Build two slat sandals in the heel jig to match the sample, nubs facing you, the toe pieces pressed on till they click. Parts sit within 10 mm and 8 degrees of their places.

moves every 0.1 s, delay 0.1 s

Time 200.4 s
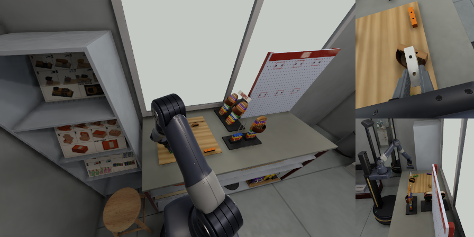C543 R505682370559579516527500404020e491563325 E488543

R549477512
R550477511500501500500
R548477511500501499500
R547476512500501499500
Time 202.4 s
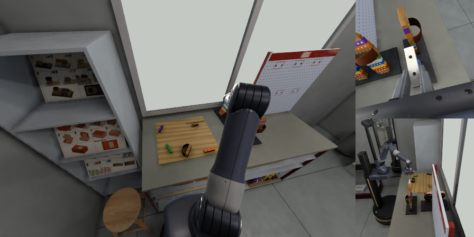C543 R611642398559579512520500402020e549551322 E488543

R512508503500500499500
R503502500
R500499499
hold
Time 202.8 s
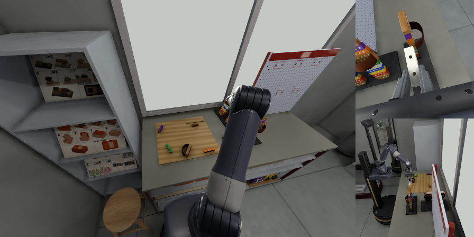C543 R616644399560579512520500402020e553555325 E488543

hold
hold
R499499499
R498499499
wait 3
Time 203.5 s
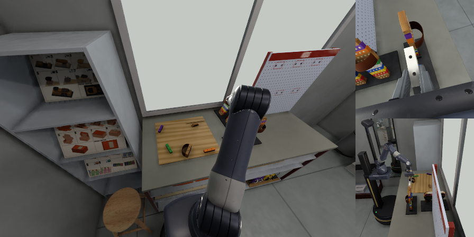C543 R615644399560579512520500402020e553555325 E488543

R501504499
R502509500
R502510500
R501507500
R500507499
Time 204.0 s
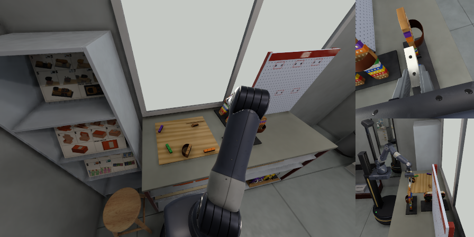C543 R616648399560579512520500402020e554556326 E488543

R500508499
R500506499
hold
hold
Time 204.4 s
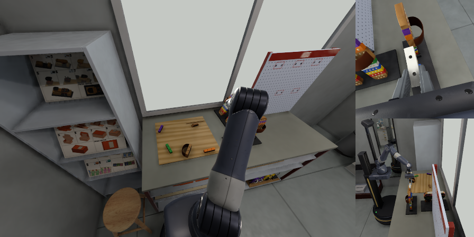C543 R616651400560579512520500402020e554558327 E488543

hold
R501512499
R502526499
R502535499
R500538499
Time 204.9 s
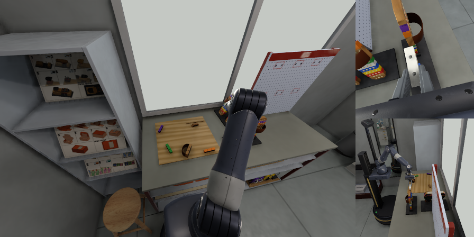C543 R617657400560579512520500402020e555560329 E488543

R500540498
R500540498
R499535498
R499528498
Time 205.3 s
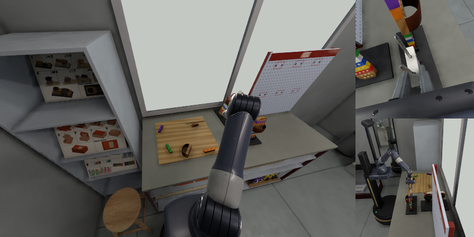C543 R617674399560579512520500402020e558569335 E488543

R499518499
R500509499500500500515
R500503499500500500512
hold
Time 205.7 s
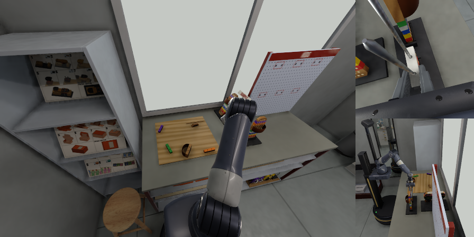C543 R617683399560579512520500402024e559575339 E488543

hold
hold
hold
R490488498
R480478496500499500500
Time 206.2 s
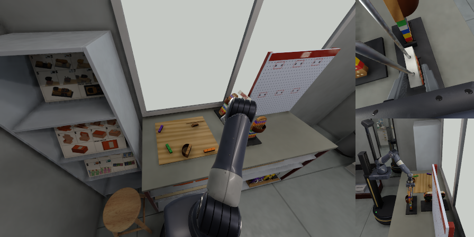C543 R616683399560579512520499402032e559575339 E488543

R470478494499498501500
R463487493495495502540
R455496492488487503540
R450503491481480505540
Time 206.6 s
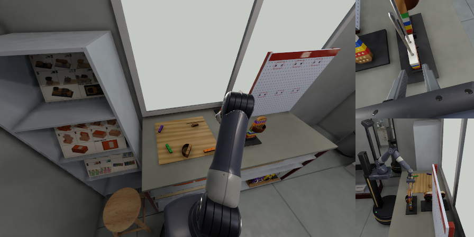C543 R602676397558581512527495404038e552566336 E488543

R450507492477473508540
R453508494475468510540
R456507494476466511540
R458505494478465512533
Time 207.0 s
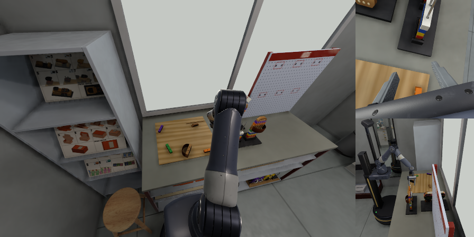C543 R581679394544590504565471430074e544564336 E488543

R457505494479463514500
R455505494481463515500
R456506494484463516500
R455507494486462517500
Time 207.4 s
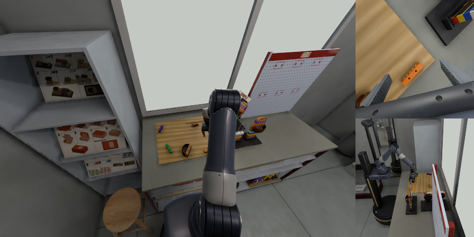C543 R562681392525597495595474485102e540563336 E488543

R457507494488463518500
R457507494490462519500
R458506493493462519500
R457505493495462520500
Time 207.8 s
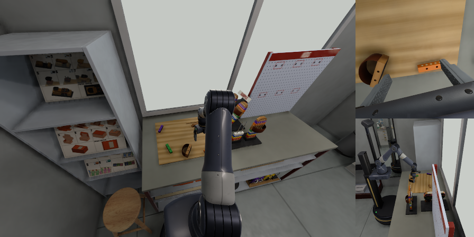C543 R543684389504599487591502542102e536565338 E488543

R457505494497463521500
R457505495498463522500
R457504495501463523500
R457503495504464523500
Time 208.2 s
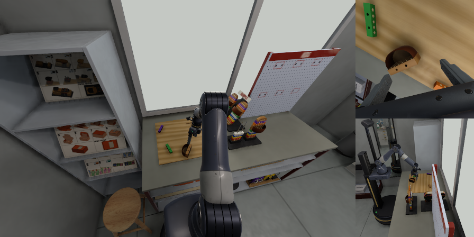C543 R524686387482596479549527583102e532568340 E488543

R457503495507465524500
R456504496509466525500
R456505496510467525500
R455505495512469524500
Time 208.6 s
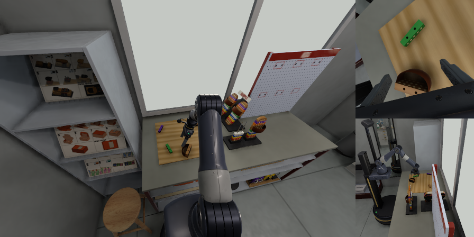C543 R504688386461588474490524597102e529573343 E488543

R452507493511474521500
R451510493509481517500
R461516495506489510500
R477518497502496504500
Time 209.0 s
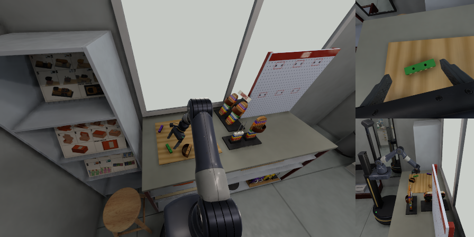C543 R484692383447580470453502588102e522579347 E488543

R490511498
hold
R501500499
hold
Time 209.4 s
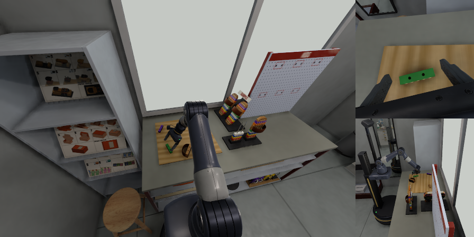C543 R479696383446579470451501587102e518584348 E488543

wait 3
R501499499
hold
hold
R503510498
R504521498501500501500
R504525498
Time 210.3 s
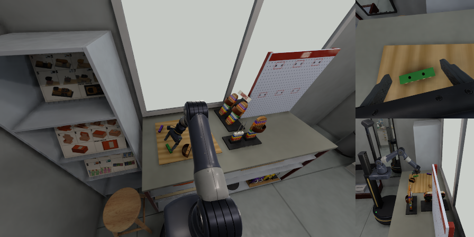C543 R480698383447579470451500587102e518585349 E488543

R502521498
R501512499
hold
hold
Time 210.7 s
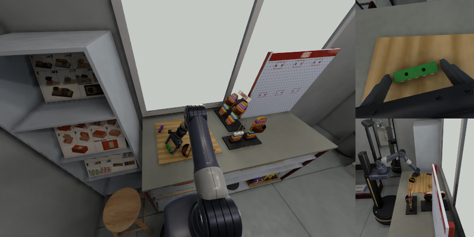C543 R481707382446579470451499587102e519592351 E488543

R500499499500500500472
hold
hold
R501499499
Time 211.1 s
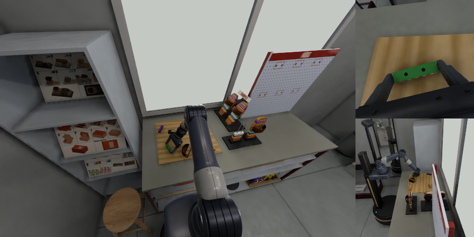C543 R481707382446579470451500587087e519592351 E488543

hold
hold
R500498499
R501491499
R501482499
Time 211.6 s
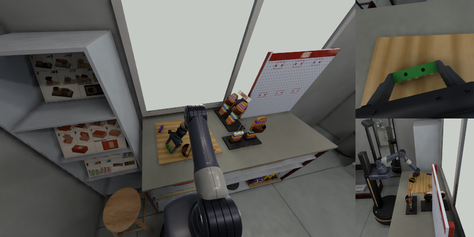C543 R481707382446579470451500587085e519591351 E488543

R501474499
R501470499
R500471499
R499476499
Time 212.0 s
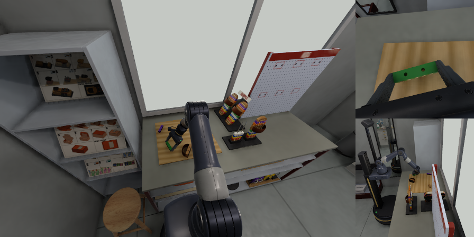C543 R481697382446579471452499587085e519583348 E488543

R499486499
hold
hold
hold
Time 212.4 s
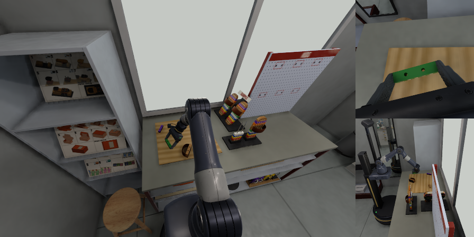C543 R481691382446579470451500587085e519579346 E488543

R514491500500501500500
R529483501500503500500
R542477502500508500500
R548476503500512500500
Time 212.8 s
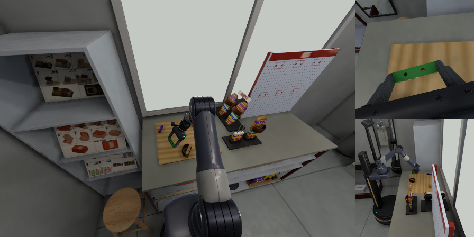C543 R489686382445579472455500589085e523576345 E488543

R550476506500517500500
R549477508500521500500
R549478509500523499500
R548479508500524499500
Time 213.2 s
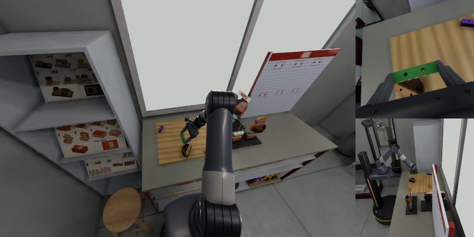C543 R513675386439579492486499599085e541564337 E488543

R549479507500525500500
R550478508500525500500
R549478509500524500500
R549480510500524500500
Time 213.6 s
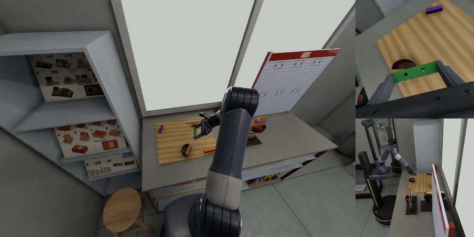C543 R532667389440579512519500598085e549558330 E488543

R550481509500525500500
R552482509500525500500
R554481508500525500500
R555481508500525499500
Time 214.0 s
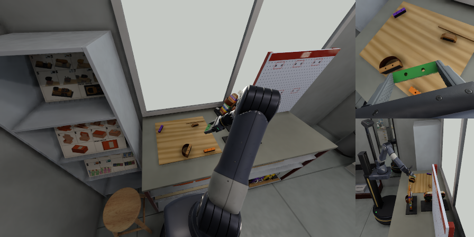C543 R555659394448579534554500584085e557553321 E488543

R553480507500524499500
R553479507500525500500
R553481507500525500500
R554483507500524499500
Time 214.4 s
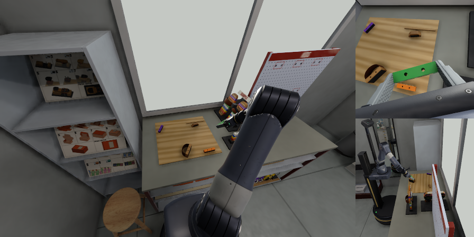C543 R578650397464579550582500558085e562550314 E488543

R556484507500523499500
R555485506500521500500
R555486504500517500500
R552488503500511499500
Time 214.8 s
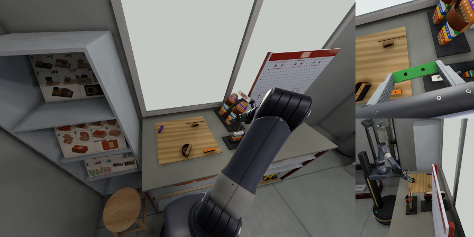C543 R603643400482579559596501528085e567550311 E488543

R540498502500506499500
R528507501
R513507501
R504502500
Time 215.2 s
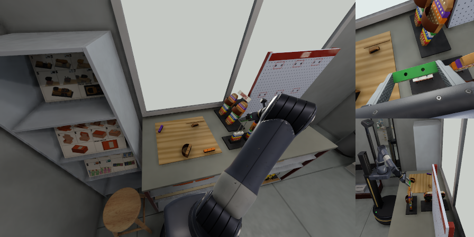C543 R619644400488579560598500520085e574556312 E488543

hold
R499499499
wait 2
R498499499
R497499500
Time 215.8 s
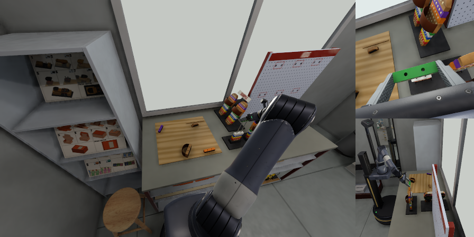C543 R619644401488579560598500520085e575556312 E488543

R498499500
hold
hold
R499505499501500500500
R499510500
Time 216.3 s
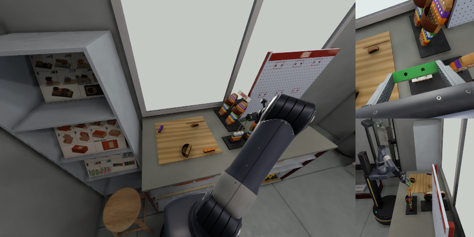C543 R619644401488579560598500521085e574556312 E488543

R499510500501500500500
R499507500
R499508500
R499508500
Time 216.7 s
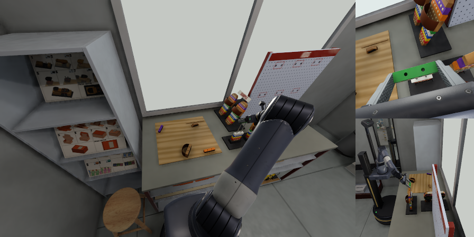C543 R619648401488578561598499520085e575558313 E488543

R499505500
hold
hold
hold
R500515500
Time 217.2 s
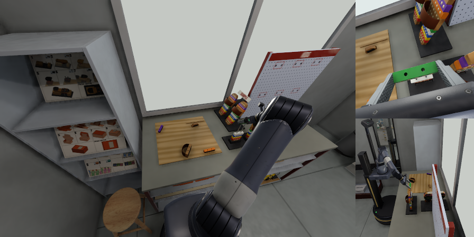C543 R618650401488578561598499520085e576559314 E488543

R501531501
R501541501
R500542500
R499540499
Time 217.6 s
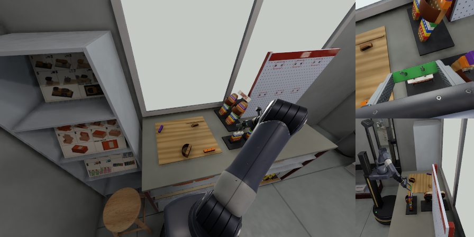C543 R619662402488578561598500521085e579564318 E488543

R499534499
R500524499
R499513498500501500514
R500504498500501500512
